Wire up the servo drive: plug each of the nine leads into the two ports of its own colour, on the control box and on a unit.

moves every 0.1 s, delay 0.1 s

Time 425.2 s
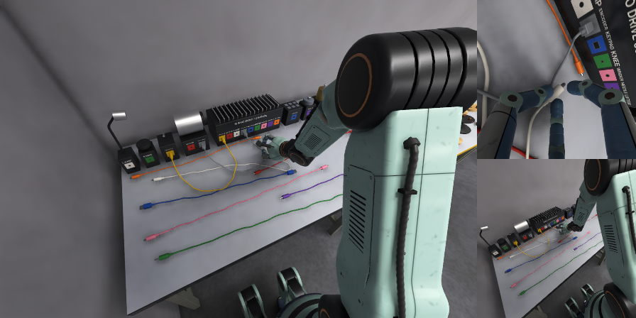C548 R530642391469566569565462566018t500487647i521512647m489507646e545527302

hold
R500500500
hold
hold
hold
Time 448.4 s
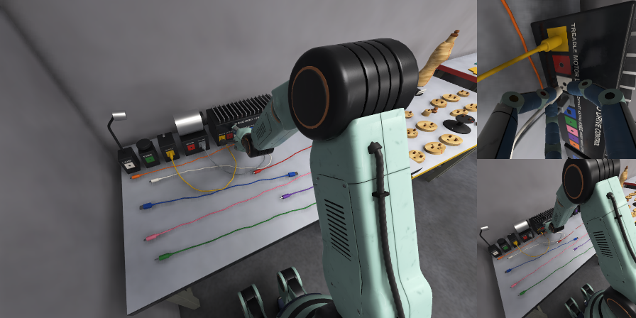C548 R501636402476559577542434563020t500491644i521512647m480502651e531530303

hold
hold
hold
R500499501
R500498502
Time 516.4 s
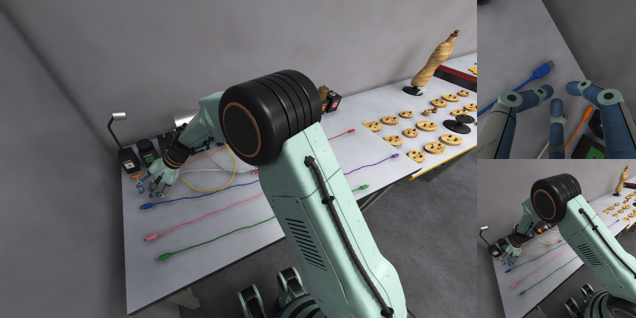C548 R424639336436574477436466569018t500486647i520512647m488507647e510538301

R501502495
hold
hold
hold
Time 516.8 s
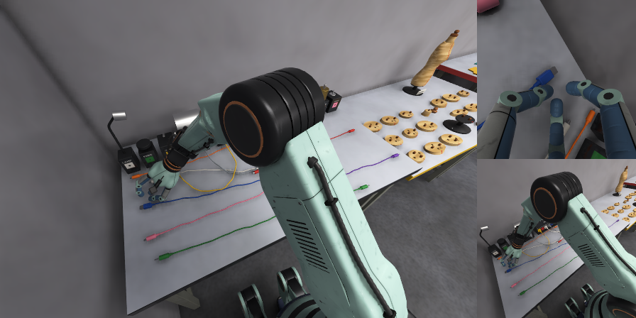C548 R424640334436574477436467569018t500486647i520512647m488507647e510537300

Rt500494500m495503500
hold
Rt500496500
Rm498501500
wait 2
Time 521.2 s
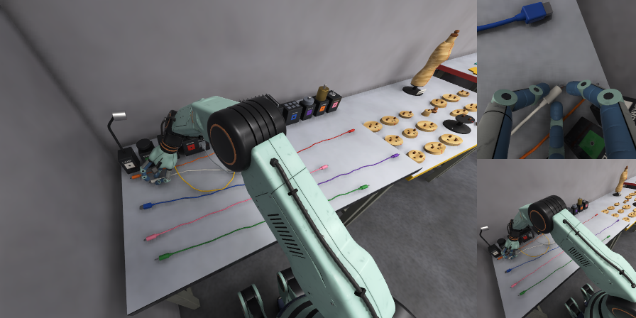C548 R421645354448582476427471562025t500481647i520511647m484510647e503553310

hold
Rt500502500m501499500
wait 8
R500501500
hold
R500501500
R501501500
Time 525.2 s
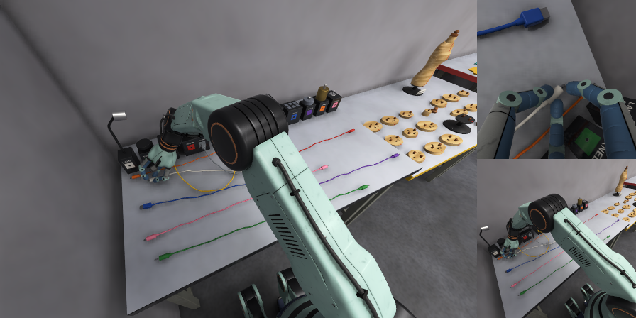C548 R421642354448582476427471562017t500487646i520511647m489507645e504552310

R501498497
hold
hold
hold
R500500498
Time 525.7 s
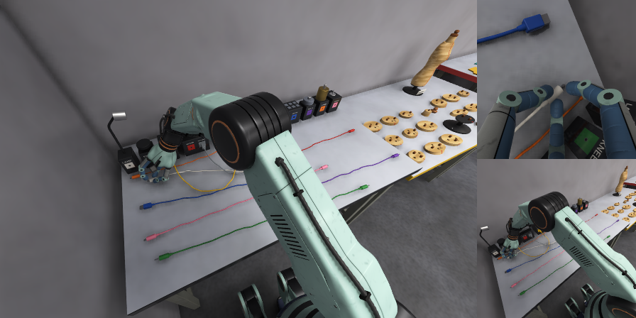C548 R421641352448582476427471562017t500487646i520511647m489507645e504550309

R501499496
R502498492
R502498489
R502497486500501500500
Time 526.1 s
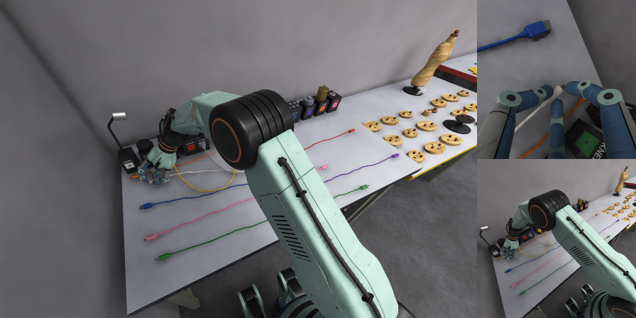C548 R422641350448582476427471562017t500487646i520511647m489507645e505548308

R502496484
R502497483
R502498483
R502499483499501500500
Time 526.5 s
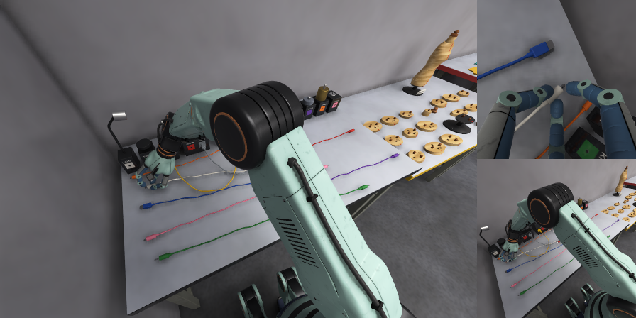C548 R423640343448582477427471562017t500487646i520511647m489507645e506543304

R502498483499502500500
R502499484500503500500
R501501484500503501500
R501502484499502501500
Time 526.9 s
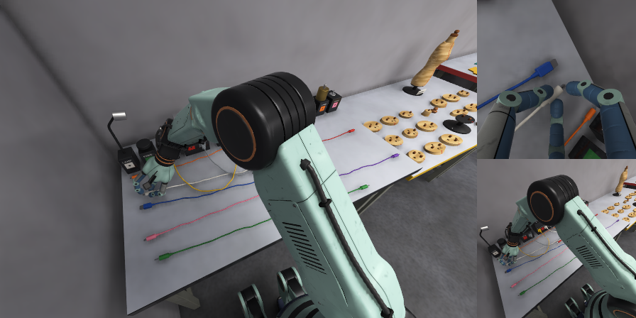C548 R423639336447582479430471565017t500487646i520511647m489507645e508539300

R502503484500502500500
R503503487500502500500
R503503491500502501500
R502503495
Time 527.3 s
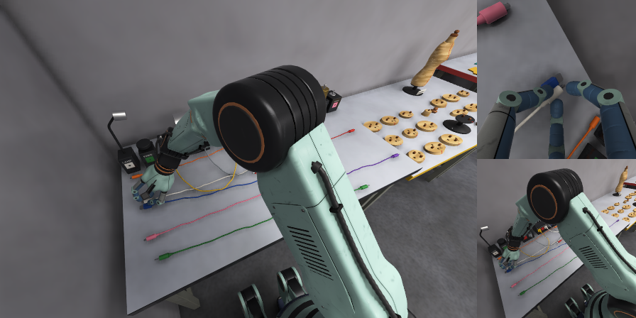C548 R424640330445581480432471567017t500487646i520511647m489507645e509535297

R502502496
R501501498
hold
hold
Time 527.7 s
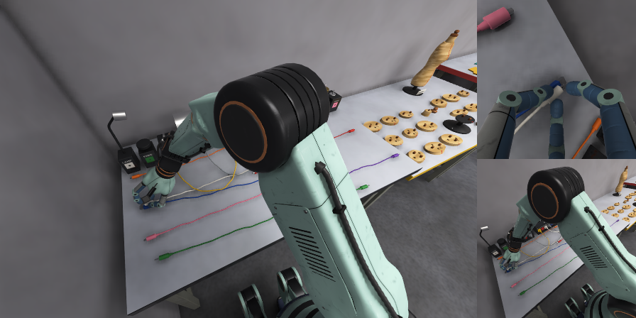C548 R425641328445581480433470568017t500487646i520511647m489507645e509535296

R500501500500500499500
R499501500
R499502501500500498500
R499503501501501497500
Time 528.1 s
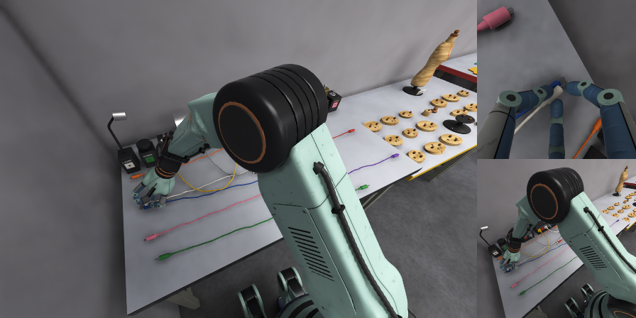C548 R425642328446582480432471568017t500487646i520511647m489507645e509535296

R500503500
R500502499500500499500
R500502499
R499502499
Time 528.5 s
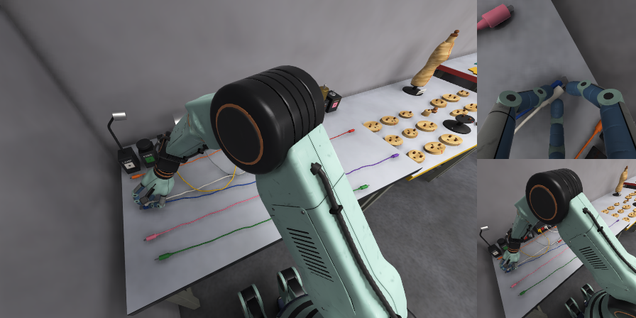C548 R425643328448583481432472568017t500487646i520511647m489507645e508535296

Rt500500501m498499502
Rt500499502m497499504
Rm497497504
Rm496496503
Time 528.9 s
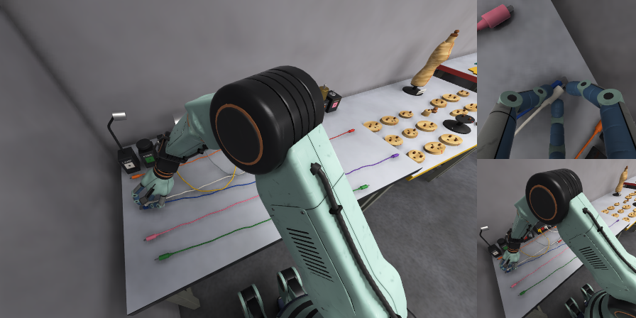C548 R424643328448583481432473568019t500486647i520511647m487508648e508535296

Rm499495500
Rt500502498m502495496
hold
hold
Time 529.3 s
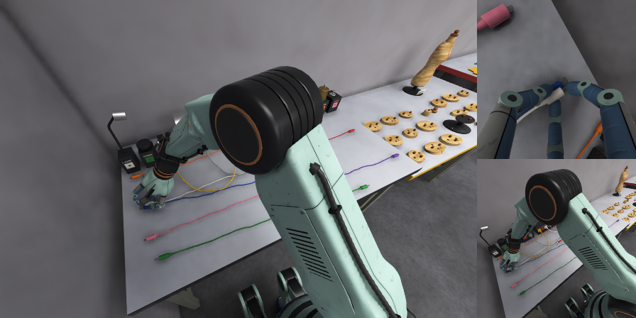C548 R424643328448583481432473568020t500485648i520511647m485506649e508535296

Rm504502498
R499500500t500503499m507503498
R498500501t500505499m510503497
R498501501m509500497
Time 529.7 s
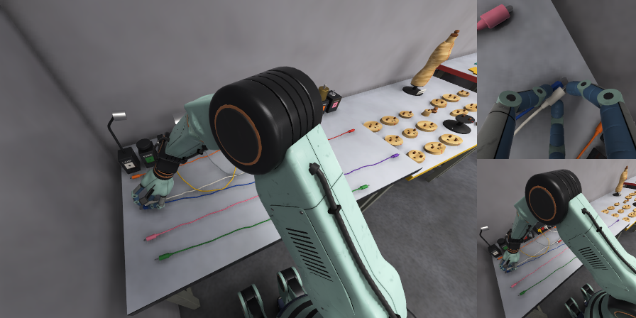C548 R424643328448583481432473568019t500486647i520511647m488510647e508536296

R498501501t500505498m507495497
Rt500503498m502490497
Rt500502498m498486498
Rt500501498m496484498
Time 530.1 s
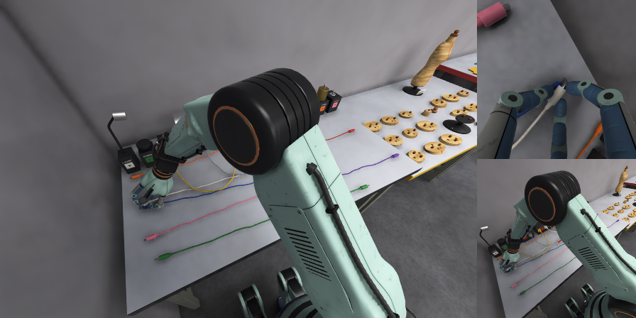C548 R424643328448583481432473568017t500487647i520511647m491510646e507536296

Rm495484498
Rt500504498m497486497
Rt500507498m501492497
Rt500509498m508499496
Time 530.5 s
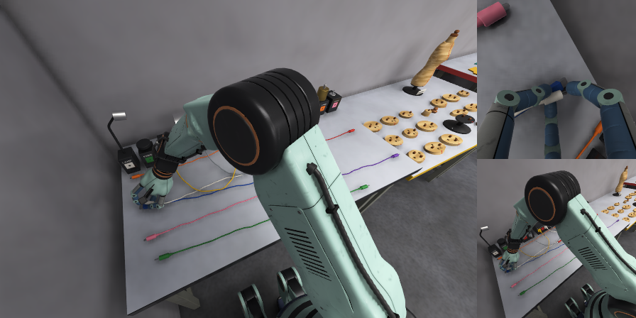C548 R424643328448583481432473568023t500484646i520511647m481499647e507536296

hold
hold
hold
hold
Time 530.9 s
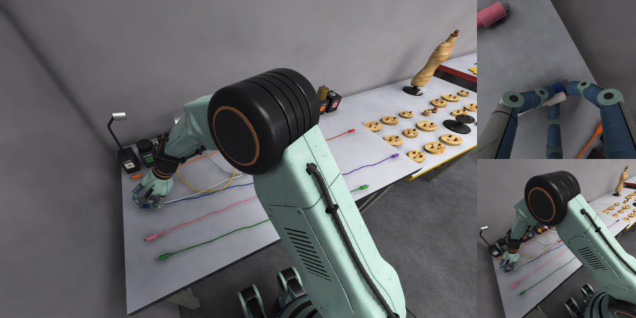C548 R424643328448583481432473568019t500489646i520511647m483505647e507536296

Rt500487499m501509498
Rt500488498m501513498
Rt500489496m500515497
Rt500496500m499503500
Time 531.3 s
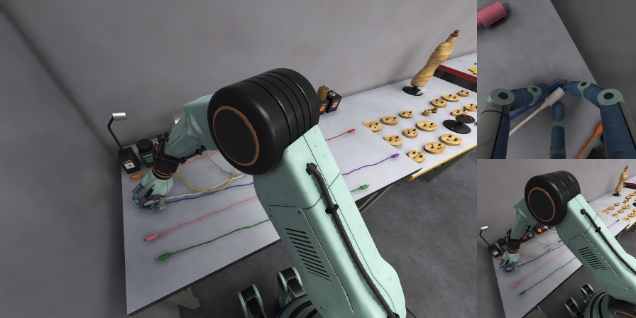C548 R424643328448583481432473568028t500479645i520511647m485514645e507536296

Rt500502502m499495501
Rt500504503m499492502
Rm500494501
hold
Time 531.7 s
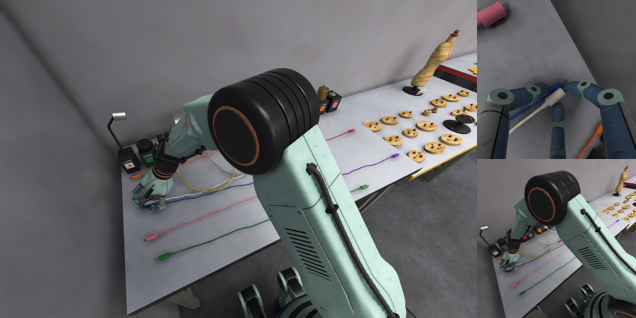C548 R424643328448583481432473568027t500479646i520511647m483512646e507536296

hold
R500500500500500501500
R500500500499500503500
R501501500498500505500
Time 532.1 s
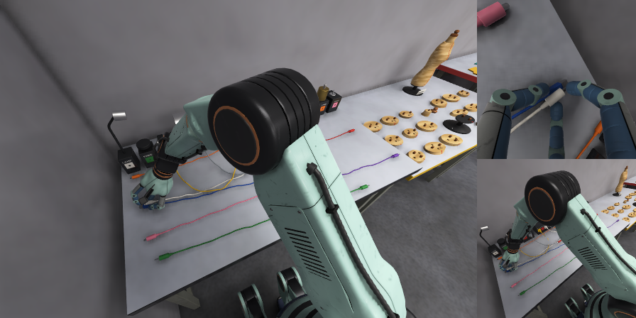C548 R423643328447582481432472568026t500480646i520511647m484510646e507536296

R502502501498500507500
R502502502497501510500
R502502502496501511500
R503502501496500512500
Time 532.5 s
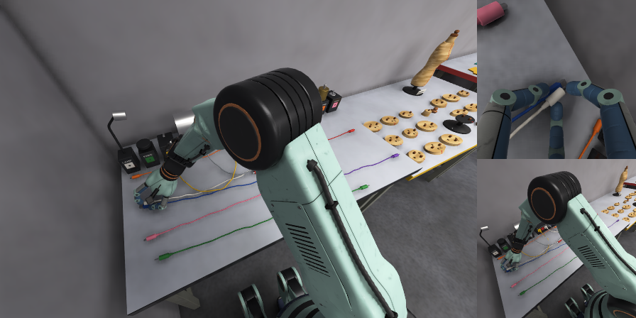C548 R424644329437574478437467570026t500480646i520511647m484510646e509537298

R502502501496500512500
R502502501496501512500
R502501501497501511500
R502501501497500509500
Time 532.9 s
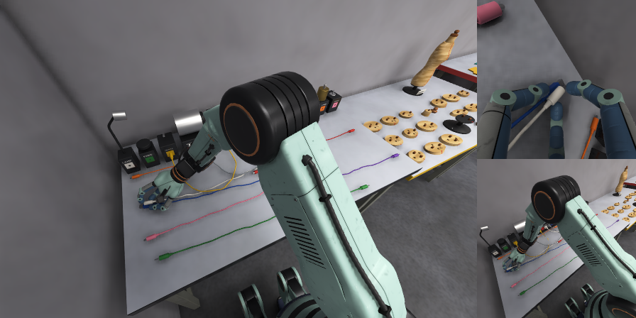C548 R425644329425561475444460572026t500480646i520511647m484510646e510540303

R501502501497500508500
R501502501498500506500
R501501500499500503500
hold
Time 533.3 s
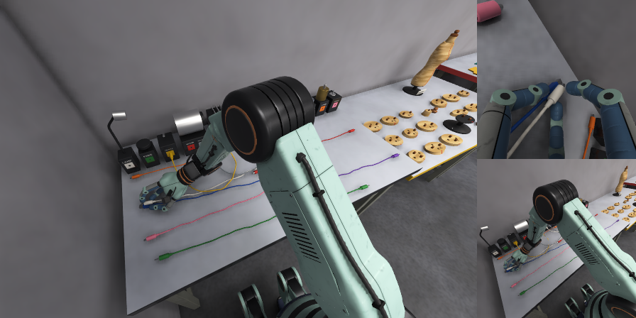C548 R425644329419552473448457574026t500480646i520511647m484510646e510543306

R500500500
hold
hold
R500499500
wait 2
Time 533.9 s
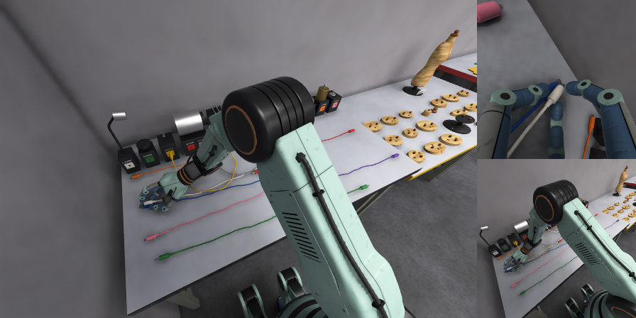C548 R425644329419552473448457574026t500480646i520511647m484510646e510543306

hold
Rt500502500i495497500m502499500
hold
Rm501499500
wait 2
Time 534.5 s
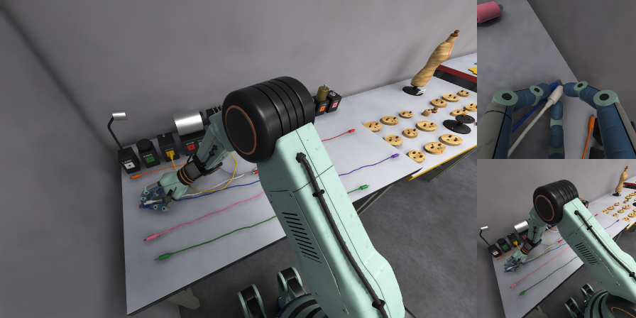C548 R425644329419552473448457574020t500482646i516509647m485509646e510543306

hold
hold
hold
hold
Rt500506500i495497500m505497500
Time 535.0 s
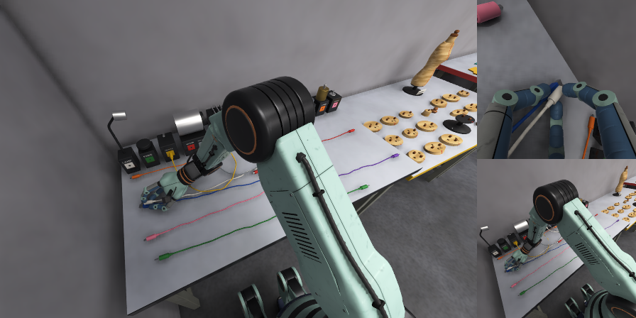C548 R425644329419552473448457574019t500482646i515509647m485509646e510543306

hold
hold
Rt500505500m505497500
Rt500507499i497499499m507496498
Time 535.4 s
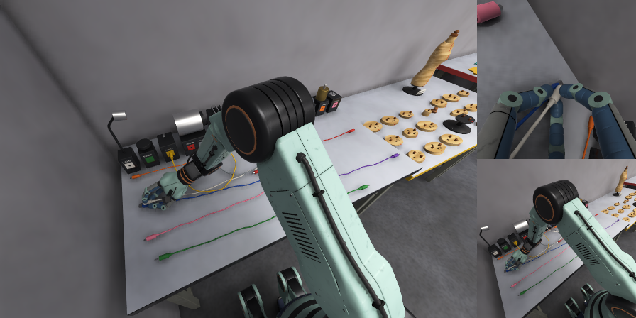C548 R425644329419552473448457574012t500486647i512507647m487508647e510543306

Rt500508498i496498499m509494497
Rt500508496i495498498m510492494
Rt500508495i494497497m511489492
Rt500507494i493496497m510488492
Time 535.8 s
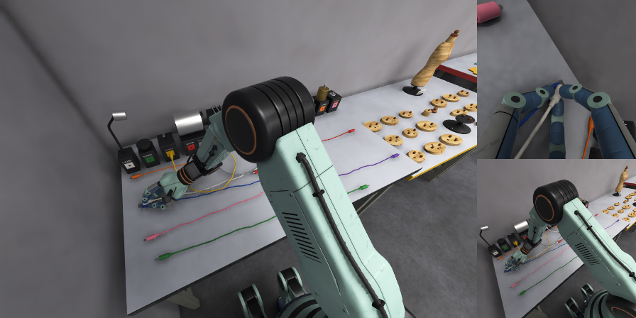C548 R425644329419552473448457574010t500488648i511507647m489508648e510543306

hold
hold
hold
R501498499t500502500i500501499m502499498
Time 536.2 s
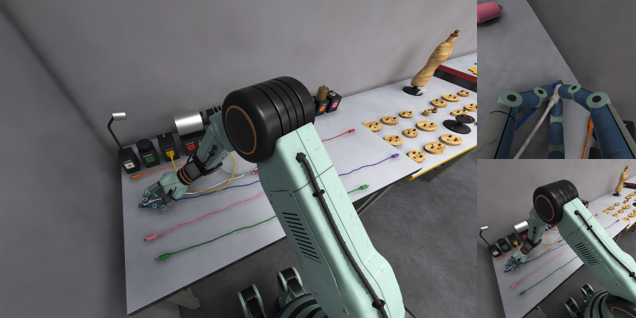C548 R425644329419552473448457574009t500487646i510505647m489506647e510543306

R501497499t500503501i500502499m503498497
R500494500t500505501m504498497
R500492501t500507500i498502499m506496496
R500491501t500508498i497500499m508494496
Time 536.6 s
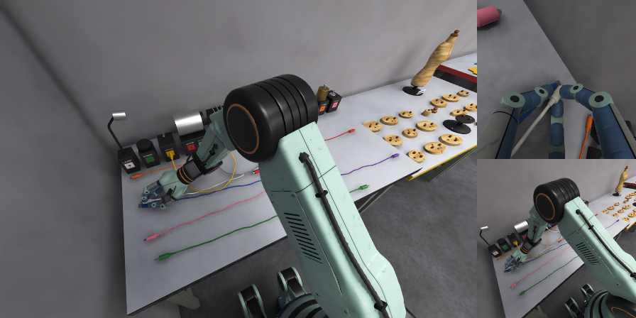C548 R425642329419552473448457574011t500488648i511507646m488508647e511542305

R499491502t500507496i497498500m509491496
R499493502
R499497501
R500499501t500499497i499497499m502495498
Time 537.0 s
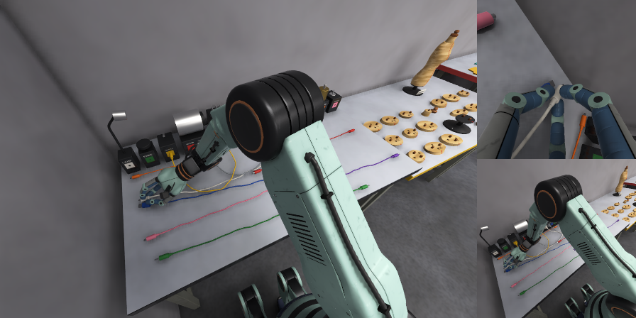C548 R425639330419552473448457574010t500488648i511507647m489508648e512540304

Rt500499496i498496498m502494497
Rt500501495i497496497m503492496
Rt500504496m505493495
Rt500508498i496500498m507494496
